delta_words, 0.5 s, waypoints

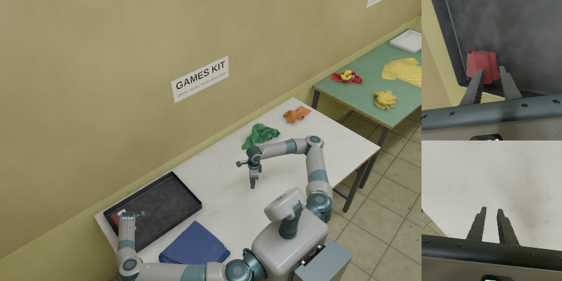R 156 1474 1135, 0 100 0, 2 0 100, 26. L -582 1560 953, -33 84 42, 52 54 -66, 36. Base. Camera 1625, -4 70 72, 100 6 0

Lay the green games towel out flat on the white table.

R away 1 tipaway 0 L right 18 up 47 near 19 tipaway 0 B500500500
